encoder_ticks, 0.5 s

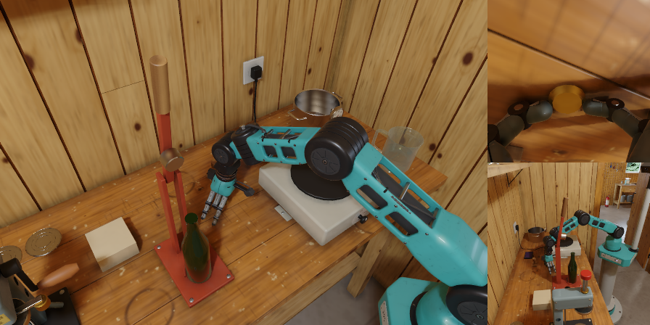R joints 27 58 67 -4 48 -98, 599 -282 -1, 13 -1 -99, 27 96 2, 24, tips 0 -21 106, 19 84 110, 0 18 108, -19 79 114. Camera 436 374 818, 11 -71 -69, -99 -16 2
2361,2712,2808,1999,2595,927,24,0,-21,106,19,84,110,0,18,108,-19,79,114

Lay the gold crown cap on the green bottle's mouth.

2354,2703,2852,2014,2564,922,9,0,-19,107,19,79,114,0,12,107,-19,75,117
